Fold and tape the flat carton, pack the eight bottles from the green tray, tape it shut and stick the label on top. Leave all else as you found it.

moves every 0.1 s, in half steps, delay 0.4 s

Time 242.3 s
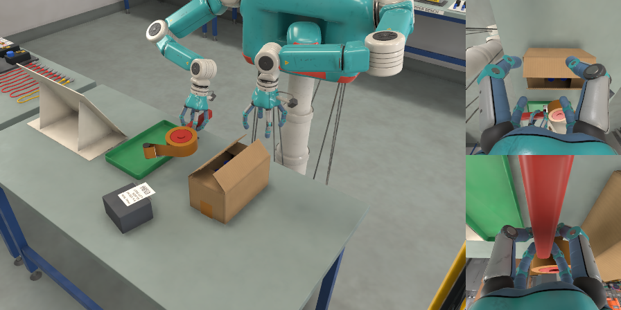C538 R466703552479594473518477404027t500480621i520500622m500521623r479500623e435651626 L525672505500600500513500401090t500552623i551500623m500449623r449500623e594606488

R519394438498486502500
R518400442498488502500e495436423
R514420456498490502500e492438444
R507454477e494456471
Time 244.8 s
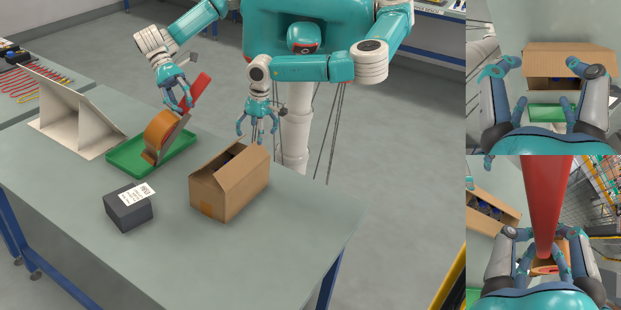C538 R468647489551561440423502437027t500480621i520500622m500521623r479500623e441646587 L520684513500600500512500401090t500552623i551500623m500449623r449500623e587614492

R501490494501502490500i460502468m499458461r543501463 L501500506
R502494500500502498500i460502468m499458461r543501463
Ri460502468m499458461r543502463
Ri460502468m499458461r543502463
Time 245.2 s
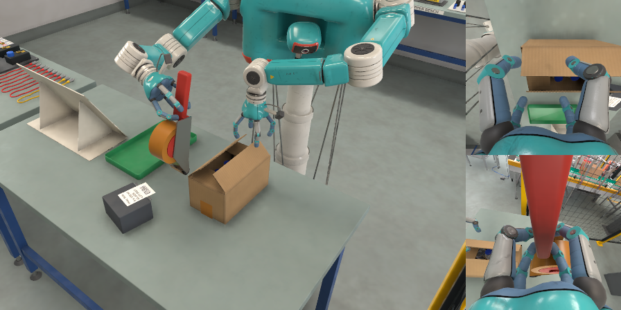C538 R467642476568539438428549452027t500480621i520500622m500521623r479500623e448645576 L518688515500600500512500401090t500552623i551500623m500449623r449500623e585617494

Ri460502468m499458461r543502463
R510510497i460502468m499458461r543502463 L490512511
R530536486497500504500i460502468m499458461r543502463 L472538524
R537558483i460502467m498458461r543502462 L468552528500502500500
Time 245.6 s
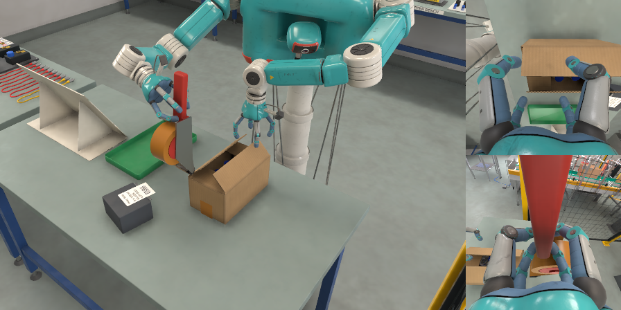C538 R467642475569537438430554454027t500480621i520500622m500521623r479500623e449644575 L518689516500600500512500401090t500552623i551500623m500449623r449500623e585617494

R526564489i460502468m498458461r543502463 L477550519
R512562500i460502468m498458461r543502463 L490542511
R507564505i460502468m498458461r543502463 L497538506
R505560507t500527483i460502468m498458461r543502463 L502536502
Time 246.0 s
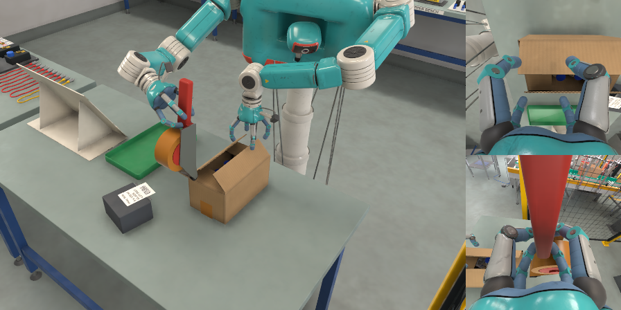C538 R471648473569537437429552453027t500480621i520500622m500521623r479500623e451646574 L514695519500600501512501401090t500552623i551500623m500448623r449500623e582620496

R505556507i460502468m498458461r543502463 L502534500r501500500
R505548509i460502468m498458460r543502463 L502530500
R505538509i460502468m498458460r543502463 L504526501r502500500
R505532509i460502468m498458460r543502462 L504524501
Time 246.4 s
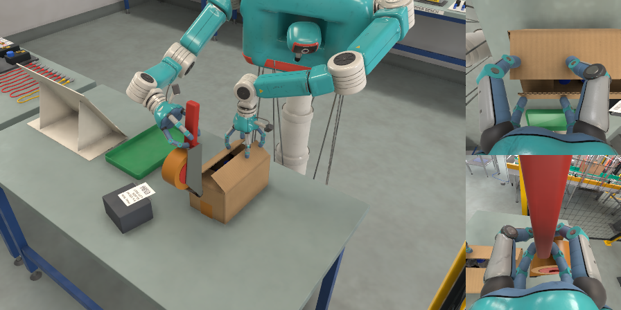C538 R473662472569537437429552453027t500480621i520500622m500521623r479500623e455652575 L512704521500600500511500401091t500552623i552500623m500448623r447500623e578626501

R505532507i460502468m498458461r543502462 L504524501i499500501
R503524506i460502468m498458460r543502462 L504520501
Ri460502468m498458460r543502462 L504516501r501500501
Ri461502468m498458460r543502462
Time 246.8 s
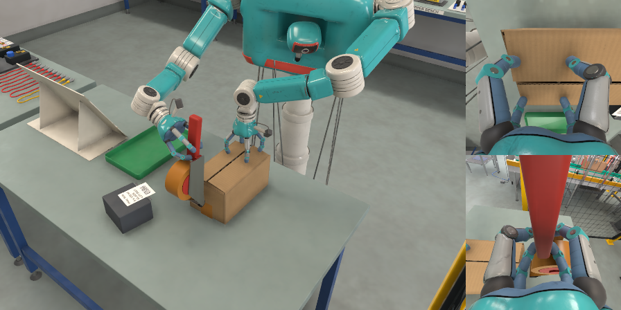C538 R474672473569537437429552453027t500480621i520500622m500521623r479500623e458656576 L512708521499600501512501401090t500552623i552500622m500448623r448500623e577629503

Ri461502468m498458460r543502462
Ri461502468m498458460r543502462 Li499500502
R500496500i461502468m498458460r543502462 Lr501500501
Ri461502468m498458460r543502462 Lt500500499
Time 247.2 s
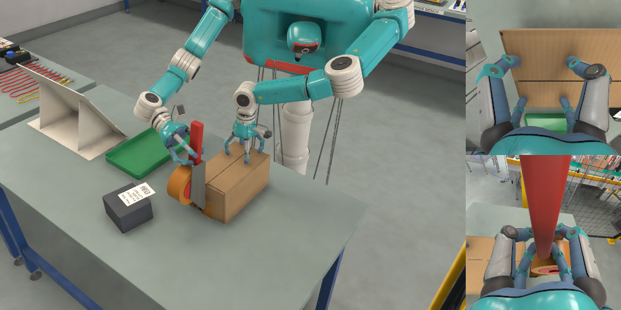C538 R475678474568537437429552453027t500480621i520500622m500521623r479500623e460658577 L512709521500600500512500401090t500552623i552500622m500448623r448500623e577630503

R500496498i461502468m498458460r543502462
Ri461502468m498458460r543502462
Ri461502469m498458460r543502462 Lt500500501
Ri461502469m498458460r543502462 Lt500500501i498500502
Ri461502469m498458460r543502462
R500498502t500526483i461502469m498458460r543502462 Lm500499501
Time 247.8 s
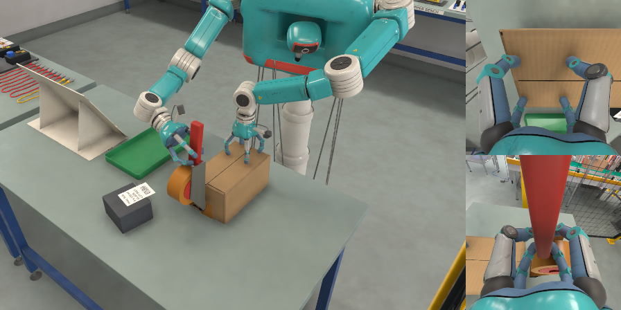C538 R475678474568537437429552453027t500480621i520500622m500521623r479500623e460658577 L511709521500600500512500401090t500552623i552500623m500448623r449500623e577630503

R508498513i461502469m498458460r543502462
R519498525i461502469m498458460r543502462 L506514501e502502498
R524498532i461502469m498458460r543502462 L506512501r500500501
R520498529i461502469m498458460r543502462
R514498518i461502469m498458459r543502460
Ri462503470m498458460r543502461
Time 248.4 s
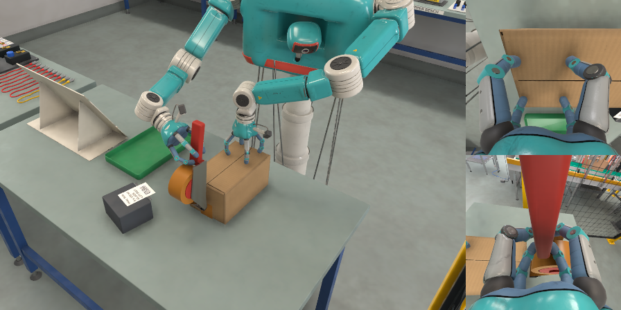C538 R476678476568537437429552453027t500480621i520500622m500521623r479500623e460659578 L511709521500600501512501401090t500552623i552500623m500448624r449500623e577630504

Ri462503470m498458460r543502461 Li498500501m500499500
Ri462503470m498458460r543502461
R503496505i462503470m498458460r543502461
R503496506i462503470m498458459r543502460 Lm500499499
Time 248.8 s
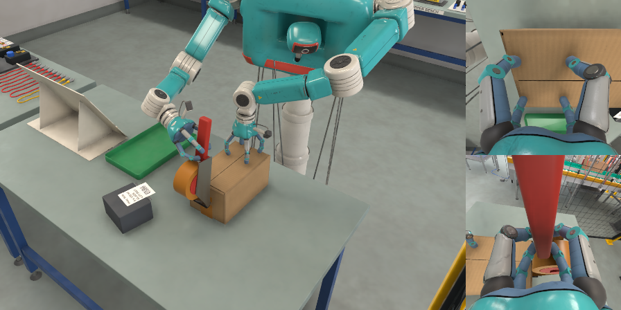C538 R479678480568537436428550452028t500480621i519500622m500521623r480500623e460664585 L512709521500600501512501401090t500552623i552500624m500448624r448500623e577629503

R505492507i462503470m498458459r543502460 Li498500500
R505476507i462503470m498458459r543502460 Lm500500499
R503460505i462503470m498458459r543502460
R504454503i462503470m498457459r543502460 L504510501
R504454503i462503470m498457459r543502460 Li498500501
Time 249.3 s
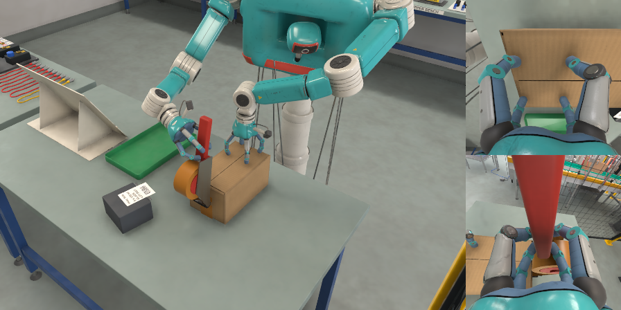C538 R480678480568537436428550452028t500480621i519500622m500521623r480500623e460664585 L512709521500600501512501401090t500552623i552500624m500448624r448500623e577629503

R503454505t499527484i462503471m498457459r543502460
R503456506i462503471m498457459r543502460
R509460511505500497500i462503471m498457459r543502460
R512464514502500498500i463503471m498457459r543502460e487494508
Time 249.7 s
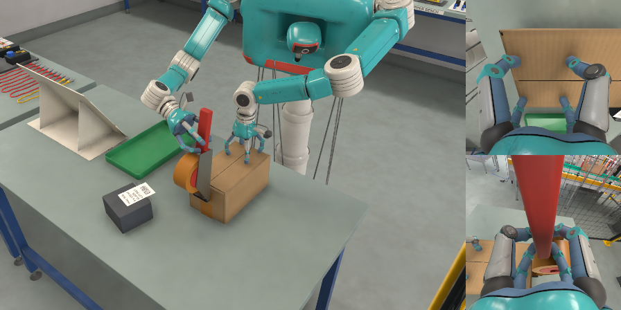C538 R480671480568537436428549452028t500480621i519500622m500521623r480500623e458663585 L512709521500600500512500401090t500552623i552500623m500448623r448500623e577629503

R514476516t499527483i463503471m498457459r543502460 Lr499500500
R510486516t499527483i462503471m498457459r542502462
R510492514502500498500t499527483i462503471m498457459r542502462
R509494511t499526483i462503470m498457458r542502462 Li498500502
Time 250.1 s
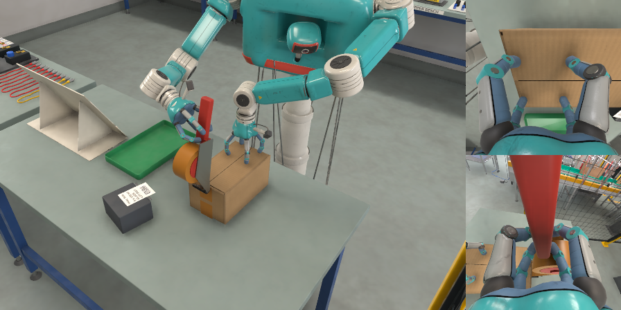C538 R481662481567536436427548451028t500480622i519500622m500521623r480500623e456661585 L512709521500600500512501401090t500552623i552500623m500448623r449500623e577629503

R505494507i462503470m498457458r542502462 L504510501
Ri462503470m498457458r542502462
Rt499526484i462503470m498457458r542502462
Rt499526484i462503470m498457458r542502462 Lr501500500
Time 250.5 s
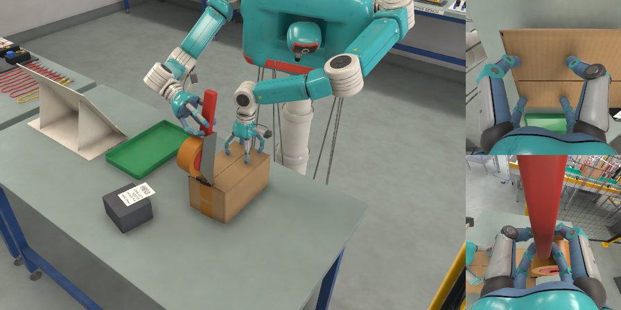C538 R483659484567537436427549451027t500480622i520500622m500521623r480500623e454662587 L512709521500600500512500401090t500552623i552500623m500448623r448500623e577629503

Rt499526484i462503470m498457458r542503462 Li499500501
R501500504t499526484i462503470m498457458r542503462
R505506507498500502500t499526484i462503470m498457458r542503462
R507510509497500504500t499526484i462503470m498457458r542503462
R509514511t499526484i462503470m498457458r542503462
R508514513500500502500t499526484i462503470m498457458r542503462
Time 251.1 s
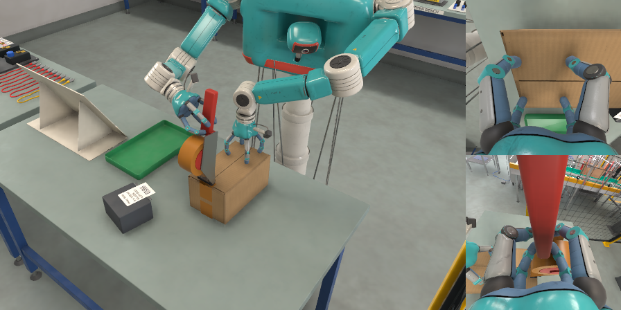C538 R484659485568537436428550452027t500480622i520500622m500521623r480500623e454662588 L512709521501600500512500401090t500552623i551500623m500448623r448500623e576629503

R512514518t499526484i462503471m498457458r542503463 Li500500501
R513512520502500500500t499526484i462503471m498457458r542503463
R514512518502500500500t499526484i462503471m498457458r542503463 Lr502500501
R509512511504500501500t499526484i462503471m498457458r542503463
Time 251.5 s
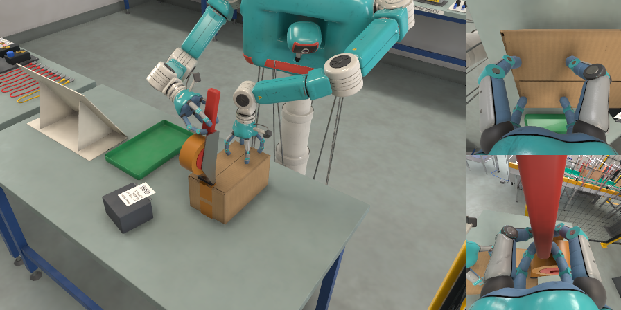C538 R485660486567536435427547451027t500480622i520500622m500521623r480500623e455663590 L512709521501600500512500401090t500552623i551500623m500448623r448500623e576629503

Rt499526484i462503471m498457458r542503463 Li501500501
Rt499526484i462503471m497457458r542503463
Rt499526484i462503471m497457458r542503463
R501512504t499526484i462503471m497457458r542503463 L504508501
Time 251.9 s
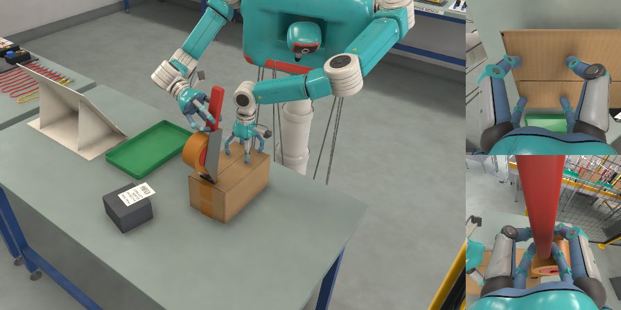C538 R487660489567535434426545450027t500480622i520500622m500521623r480500623e455666593 L512709521501600500512500401090t500552623i551500623m500448623r448500623e576629503

R507508511t499526484i462503471m497457458r542503463 L504494501r502500500
R514504518t499526484i463503471m497457458r542503463 L506478499
R515502520t499526484i462503471m497457458r542503463 L512462486i501500500r501500500
R517504523502500500500t499526484i462503471m497457458r542503463 L521456469r499500500
R517504523500500502500t499526484i462503471m497457457r542503462 L531462436i500500499
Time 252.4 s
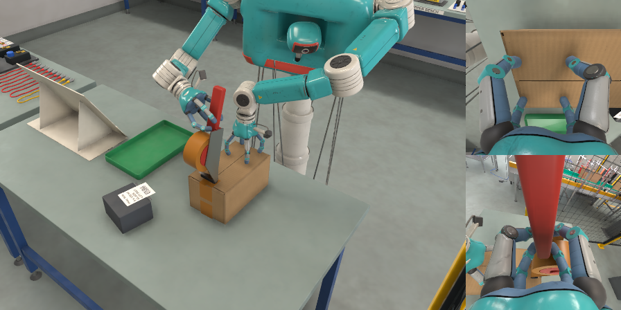C538 R488660490566535434426545450027t500480622i520500622m500521623r480500623e455666594 L512709521500600500511500401090t500552623i551500623m500448623r448500623e577629503

R519504525497500504500t499526484i462503471m497457457r542503462 L541470409
R521504525497500504500t499526484i462503471m497457457r542503462 L547472398
R521504525497500504500t499526484i463503471m497457457r542503462 L548474400
R519504525t499526484i463503471m497457457r542503462 L546476401498500500500e546476472
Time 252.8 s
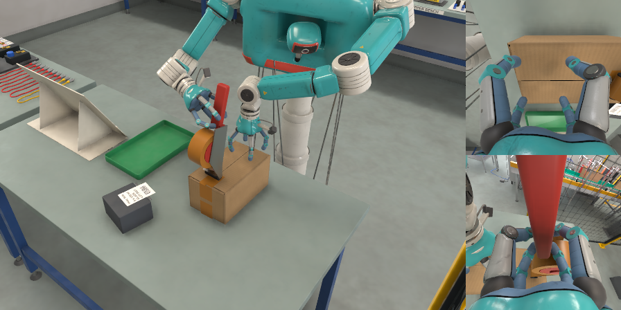C538 R491660494566536434426545450027t500480622i520500622m500521623r480500623e455667597 L515702516500600500511500401090t500552623i552500624m500448623r449500623e580625499

R517504523500500502500t499525484i463504471m497457457r542503462 L541478413
R512504516500498502500t499525484i463504471m497457457r542503462 L526484443
R505504509i463504472m497457458r542503463 L514492476
Ri463504472m497457458r542503463 L503496492
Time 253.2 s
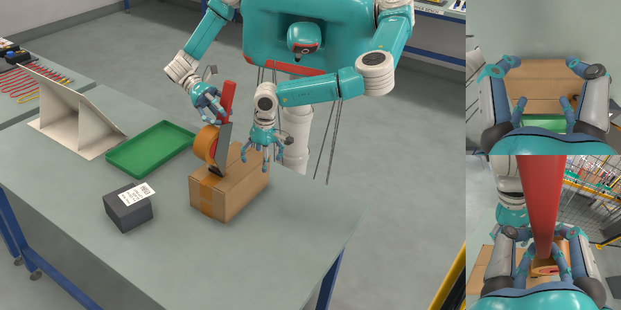C538 R495660499565536433425541449027t500480622i520500622m500521623r480500623e456670601 L525697493500600501511501401090t500552623i552500623m500448623r449500623e593621490

Rt499525485i463504472m497457458r542503463
Rt499525485i463504472m497457458r542503463
Rt499525485i463504472m497457457r542503463
R502502502t499525485i463504472m497457457r542503463
